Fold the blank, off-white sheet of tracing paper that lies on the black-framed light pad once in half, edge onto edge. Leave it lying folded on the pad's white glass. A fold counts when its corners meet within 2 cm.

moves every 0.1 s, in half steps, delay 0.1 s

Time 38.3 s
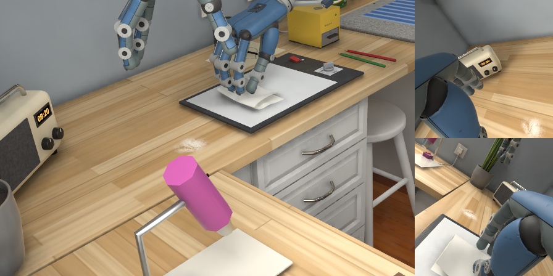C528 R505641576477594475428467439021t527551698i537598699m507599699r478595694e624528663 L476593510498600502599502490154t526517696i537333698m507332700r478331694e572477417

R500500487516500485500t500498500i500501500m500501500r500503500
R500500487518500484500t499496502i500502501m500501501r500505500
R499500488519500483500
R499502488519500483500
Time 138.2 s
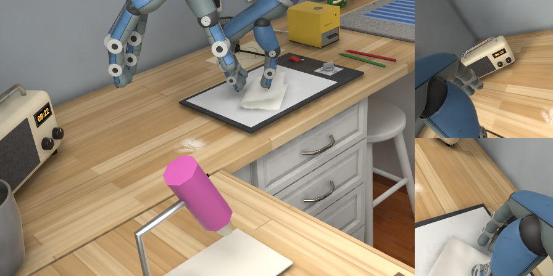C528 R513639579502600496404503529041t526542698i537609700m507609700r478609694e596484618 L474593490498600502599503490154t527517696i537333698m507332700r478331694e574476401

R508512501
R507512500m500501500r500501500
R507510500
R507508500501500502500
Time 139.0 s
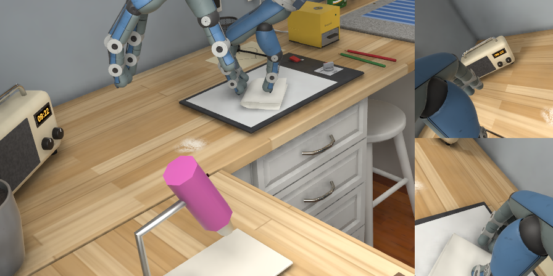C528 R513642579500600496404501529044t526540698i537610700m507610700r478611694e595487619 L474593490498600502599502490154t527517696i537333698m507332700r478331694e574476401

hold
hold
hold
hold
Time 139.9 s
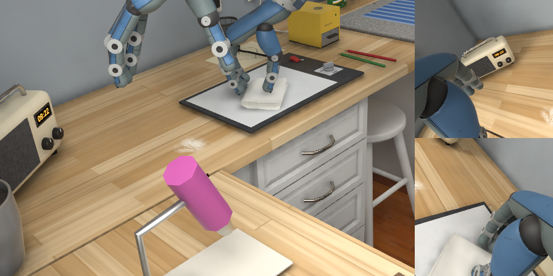C528 R513641579500600496404501529042t526541698i537609700m507609700r478607694e595487620 L474593490498600502599502490154t527517696i537333698m507332700r478331694e574476401

R502486499499498498500t500501500i500498500m500498500r500501500
R502484499t500504499i500497499m500498499r500495500
R501480502t500501500i500499500m500497500r500499500
R503476500m500499500r500496500
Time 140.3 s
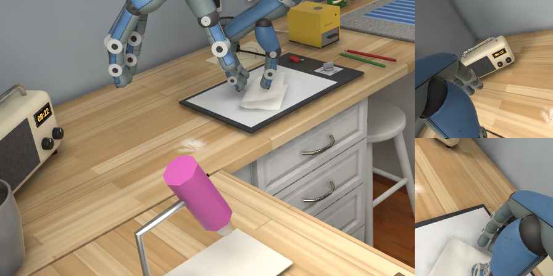C528 R513639578501600495404502529037t527544697i537606699m507607699r478605694e596485619 L474593490498600502599502490154t527517696i537333698m507332700r478331694e574476401

R503472498t500508498i500496499m500497499
R502470496t500502501i500497501m500495501r500497500
R502470493t500502501i500494501m500496500r500496500
R503478490501502494500t500499502i500499501m500496501
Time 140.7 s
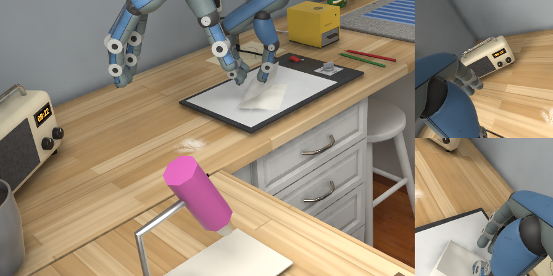C528 R512633578501600495404502529030t527547698i537603700m507602700r478601694e599480618 L474593490498600502599502490154t527517696i537333698m507332700r478331694e574476401

R502484486500500493500t500503500i500495500m500494500r500496500e463492432
R501492479500500490500t500505500i500495500m500495500e456496423
R500494470500500490500t500505500m500495500r500497500
R498496464498500491500t500504500i500496500
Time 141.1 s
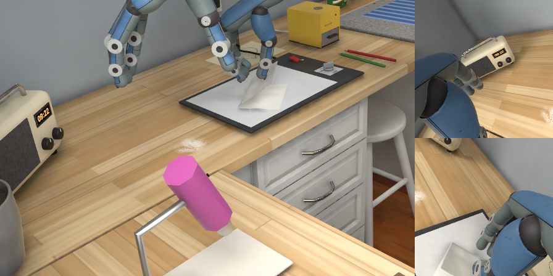C528 R512631575505600494404507528020t527551698i537597700m507596700r478597694e599476612 L474593490498600502599502490154t527517696i537333698m507332700r478331694e574476401

R498498461500500493500t500501500i500499500m500499500r500498500
R499502463498500494500t500507498i500495499m500497499
R499506463499500496500t500503500i500498500m500499500
R501512464499500496500t500505499i500496499m500498499
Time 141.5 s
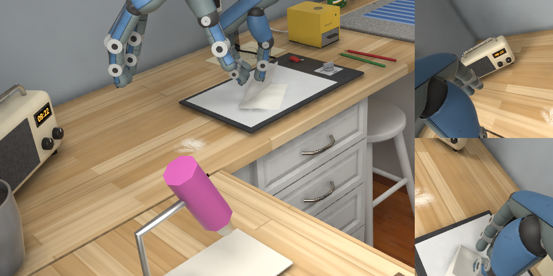C528 R511631569509599493405511528011t527557697i537593699m507594699r478595694e596474605 L474593490498600502599502490154t527517696i537333698m507332700r478331694e574476401

R502516466499500496500t501509498i500494498m500497499
R504518472t499499500i500501500m500501500
R505520481500500497500t499497501m500501501
R510522490m500502501
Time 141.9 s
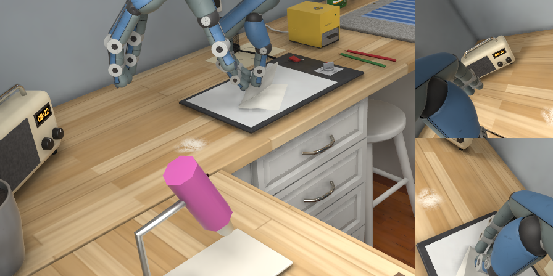C528 R511633565511599493405513528006t527560697i537591699m507593699r478595694e594475601 L474593490498600502599502490154t527517696i537333698m507332700r478331694e574476401

R514522495
R515522496
R516522498
R514520499
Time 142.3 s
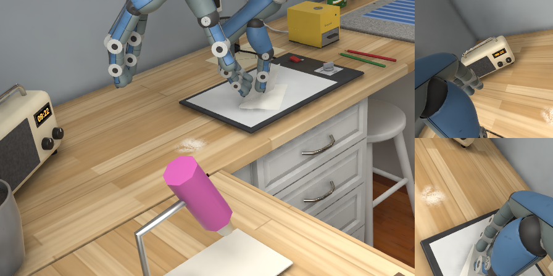C528 R512635563512599493405513528012t526556698i537594700m507594700r478595694e592476600 L474593490498600502599503490154t527517696i537333698m507332700r478331694e574476401

R513520500t500499500
R512518499
R512516499501502502500
R512514499
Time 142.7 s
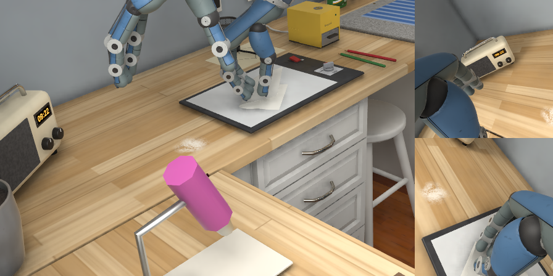C528 R513638563511599493405513528013t526555698i537594700m507594700r478595694e591479601 L474593490498600502599503490154t527517696i537333698m507332700r478331694e574476401

R510514500
R510512500500500500500
R510512500
hold
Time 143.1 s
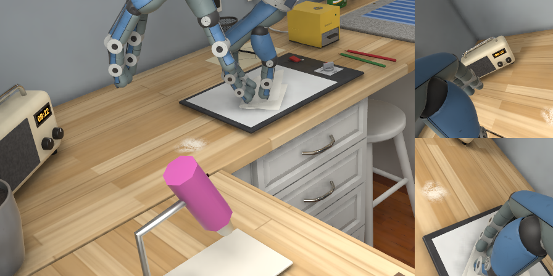C528 R513640563511599493405512529013t526555698i537594700m507594700r478595694e590480602 L474593490498600502599502490154t527517696i537333698m507332700r478331694e574476401

hold
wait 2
R507508502
R507516502
R508524501
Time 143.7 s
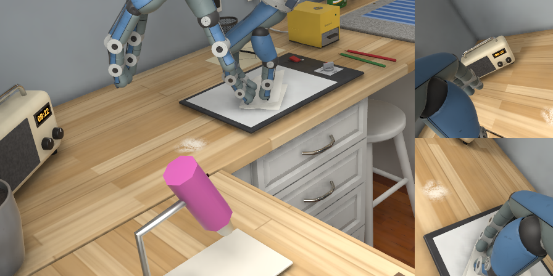C528 R514640563511599493405512528013t526555698i537594700m507594700r478595694e590481602 L474593490498600502599502490154t527517696i537333698m507332700r478331694e574476401

R508530501
R507530500
R507530500i500501500
Rm500501500
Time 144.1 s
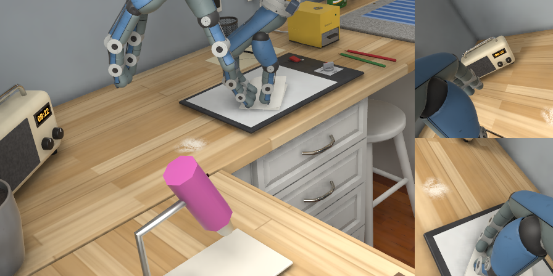C528 R513643563510599493405512528011t526555698i537592699m507593699r478595694e588483603 L474593490498600502599503490154t527517696i537333698m507332700r478331694e574476401

R513522500
R513518500i500506502m500503501
R513516500i500507503m500504502
Rm500504502
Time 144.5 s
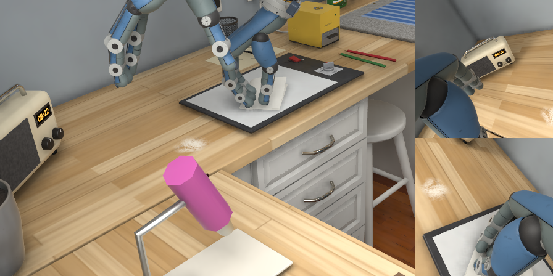C528 R513643563509599493405511529010t526555698i537591698m507592698r478595694e588484603 L475593490498600502599503490154t527517696i537333698m507332700r478331694e574476401

R513516500i501508503m500505502
Ri501508503
R511516502i501509503
Ri501509503
R510514500i501510502
Ri501510502
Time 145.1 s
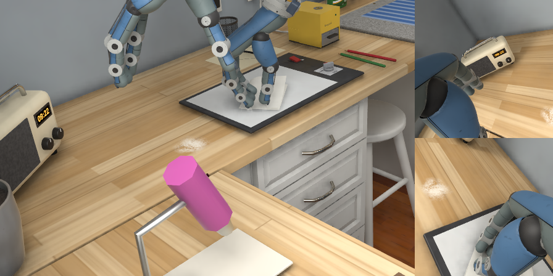C528 R513643563510599493405511529012t526555698i537592699m507595699r478595694e588483603 L474593490498600502599502490154t527517696i537333698m507332700r478331694e574477401

hold
Ri501510503
Ri501510503
R508516501i501511503
Ri501511503m499502501
R508514501m499501501
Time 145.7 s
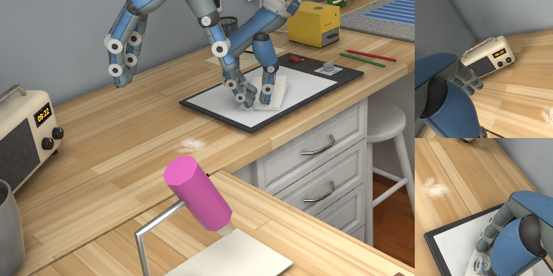C528 R514643563510599493405512528013t526555698i537593699m507596700r478595694e588483603 L474593490498600502599502490154t527517696i537333698m507332700r478331694e574476401

hold
hold
Ri501512503
hold
Ri501512504m500500501
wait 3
R507510502i501513503
R507504502499500496500m500499500
R504498502500502493500
R503490500500502493500
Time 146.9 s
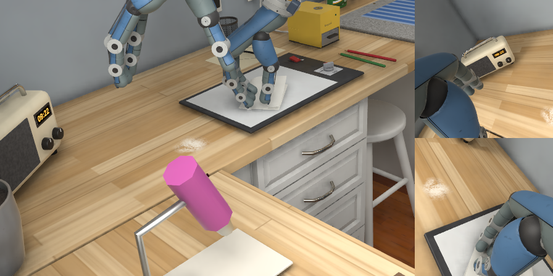C528 R514643563511599492405512528014t526555698i537595700m507596700r478595694e589482602 L474593490498600502599502490154t527517696i537333698m507332700r478331694e574477401

R498482501500502493500
R500474503i501507501m500499499
R499468506502500499500i500497499
R502466509501500502500i499490497
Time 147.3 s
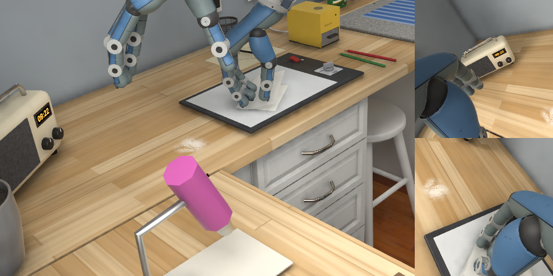C528 R513640563514599491406516529019t526555698i538606703m507595700r478595694e589479600 L474593490498600502599502490154t527517696i537333698m507332700r478331694e574476401

R501464514502500503500i499490497
R502468519
R502472526500500497500
R501476532498500494500t500499500i500501500r500498500
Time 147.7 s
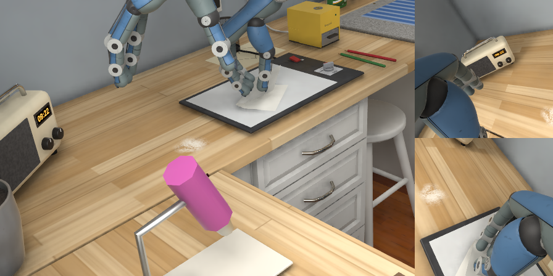C528 R512634564513599492405515529014t526555698i537595700m507594699r478595694e593475600 L474593490498600502599503490154t527517696i537333698m507332700r478331694e574476401

R505482539498500491500t500503499i500499500m500499500r500494500
R506486541498500491500t500501500m501500500r500499500
R510492540t501504499i500498499m500499499r500497500
R509496536t501509498i500495499m500497499r500498500
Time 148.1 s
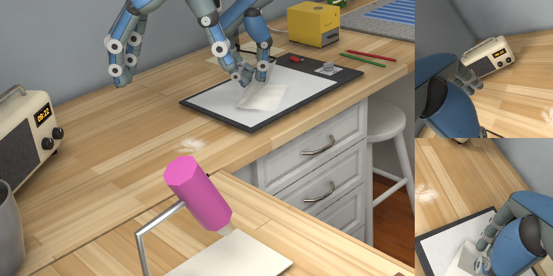C528 R512631570517598491406519528012t526557697i537594699m507593699r478591694e596473602 L474593490498600502599502490154t527517696i537333698m507332700r478331694e574476401

R510500530500500497500t501512497i500494498m500496499r500502500
R511502527t501510497
R507504522500500497500t499492502i500503501m500503501
R506506518499500496500
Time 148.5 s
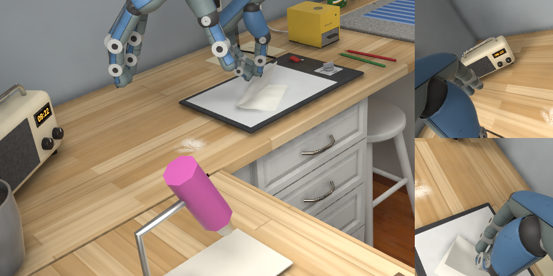C528 R514630575519598490406521528000t527567695i537589698m507590698r478593694e598472606 L474593490498600502599502490154t526517696i537333698m507332700r478331694e574476401

R506506511i500504502
R505504506
hold
hold
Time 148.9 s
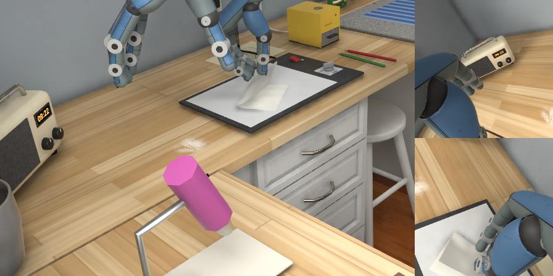C528 R514631578521597489407524528012t526556698i537594700m507594699r478594694e599474609 L474593491498600502599502490154t527517696i537333698m507332700r478331694e574476401

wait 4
R502500496
hold
hold
hold
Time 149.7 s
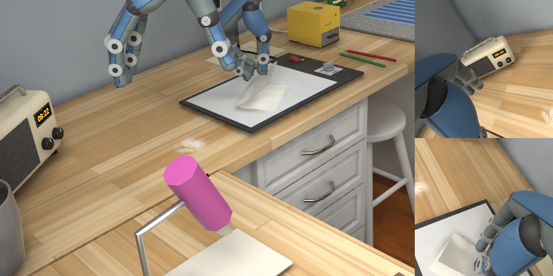C528 R514631578521597489407524528012t526556698i537593700m507594699r478594694e599474609 L474593490498600502599502490154t527517696i537333698m507332700r478331694e574476401

hold
R505506496502502503500t500499500i500501500m500501500r500501500e459544496
R506510495503504508500e456540486
R508516494504506509500
R510518493506508511500
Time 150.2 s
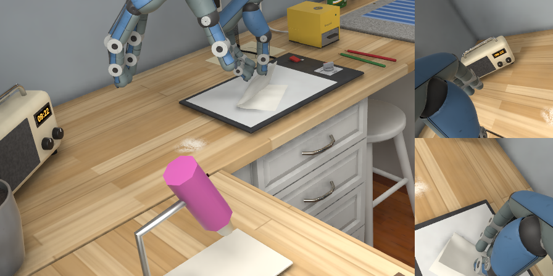C528 R514631578520598490407522529013t526555698i537594700m507595699r478595694e598473607 L474593490498600502599502490154t527517696i537333698m507332700r478331694e574476401

R511520494506508511500
R511522494506508511500e451540469
R514524495504506509500e453542475
R515526496504504509500e454544480
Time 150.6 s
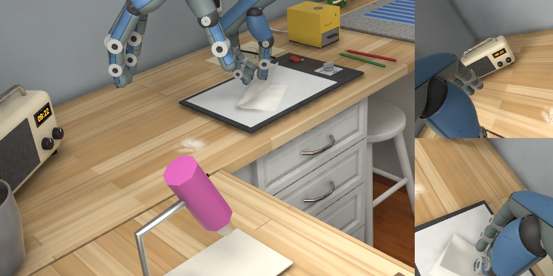C528 R514633577514599491407516533014t526555698i537594700m507595699r478595694e597473605 L474593490498600502599502490154t527517696i537333698m507332700r478331694e574476401

R515524496503502508500e456546486
R516524498503500508500e457546490
R515522496
R516524498
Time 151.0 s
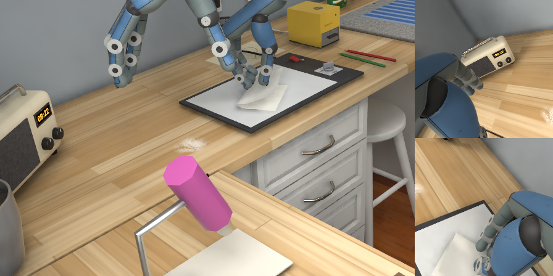C528 R515637576508599493407510535014t526555698i537594700m507595699r478595694e595476607 L474593490498600502599502490154t527517696i537333698m507332700r478331694e574476401

R513522500
R510520500500500500500
R508518501
R508516501
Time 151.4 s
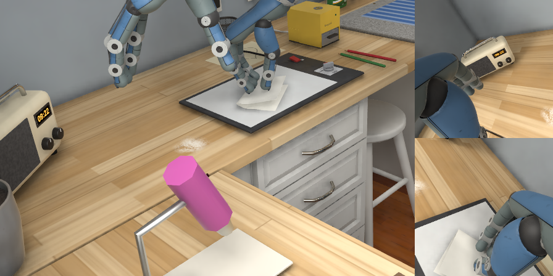C528 R516640576507600493406509534014t526555698i537594700m507595699r478595694e594479608 L474593490498600502599503490154t527517696i537333698m507332700r478331694e574476401

hold
hold
hold
hold
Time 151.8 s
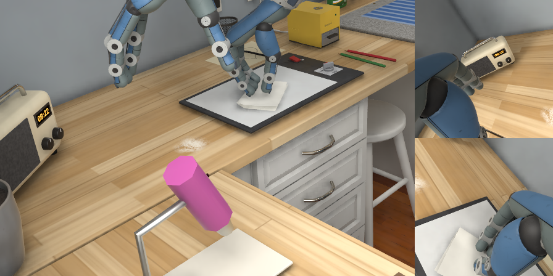C528 R516641576507600493406509534014t526555698i537594700m507595699r478595694e593480609 L474593490498600502599502490154t527517696i537333698m507332700r478331694e574476401

hold
hold
R510504503
hold
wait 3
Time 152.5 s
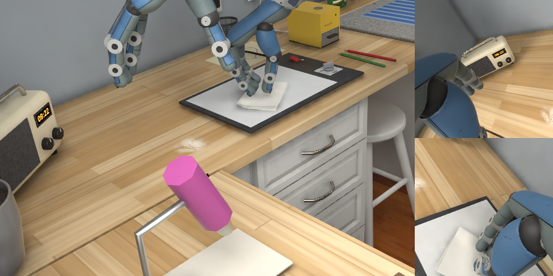C528 R516641576507600493406509534014t526555698i537594700m507595699r478595694e593480610 L474593490498600502599502490154t527517696i537333698m507332700r478331694e574476401

R506508501
R507514500
R507522500
R507524500
R508524501
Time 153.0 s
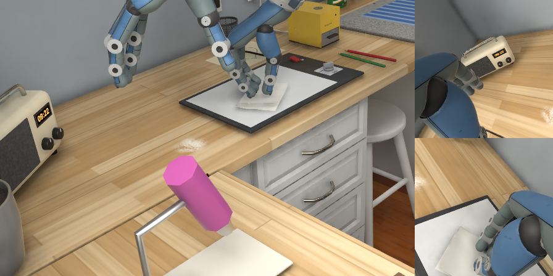C528 R516643576507600493406509534013t526555698i537594700m507595699r478595694e593481610 L474593490498600502599503490154t527517696i537333698m507332700r478331694e574476401

R510524500
R511520502
R513516500i500503501m500501501
hold
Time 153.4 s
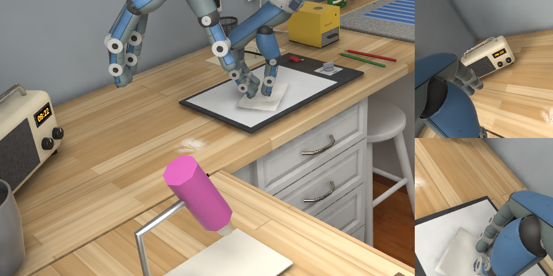C528 R516643576506600493406508534012t526555698i537592699m507593699r478595694e592483611 L475593490498600502599503490154t527517696i537333698m507332700r478331694e574476401

R513514500i500504501
hold
Ri500505501m500502501
R511514502i501505502
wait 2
Ri500505502
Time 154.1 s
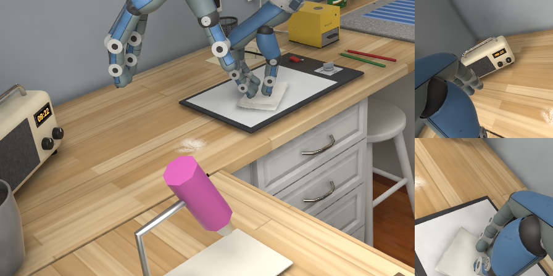C528 R516643576506600493406508534013t526555698i537593699m507594699r478595694e592483611 L474593490498600502599503490154t527517696i537333698m507332700r478331694e574476401

R510514500i500506502
hold
hold
R511512502
Ri501507502
hold
Rm500501501
R508514501
Ri500507502
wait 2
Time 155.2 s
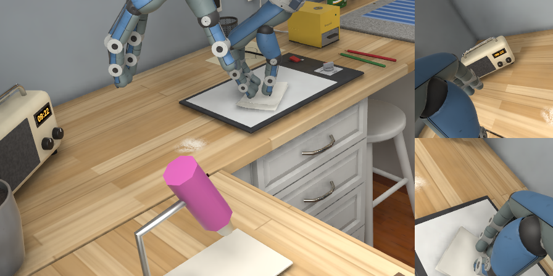C528 R516643576506600493406508534014t526555698i537594700m507595700r478595694e592482611 L474593490498600502599503490154t527517696i537333698m507332700r478331694e574476401

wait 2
Rm500501500
Ri501508502m500500499
Rm500500499
Rm500499500
hold
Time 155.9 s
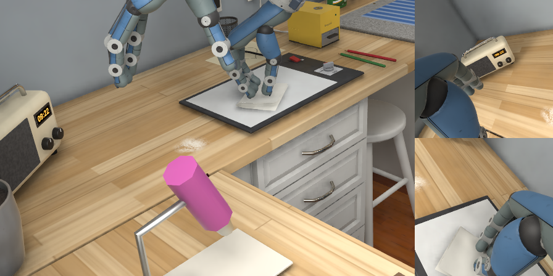C528 R516643576506600493406508534013t526555698i537594699m507595699r478595694e592482611 L474593490498600502599502490154t527517696i537333698m507332700r478331694e574476401

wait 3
Ri500509502
hold
Ri500509503
hold
hold
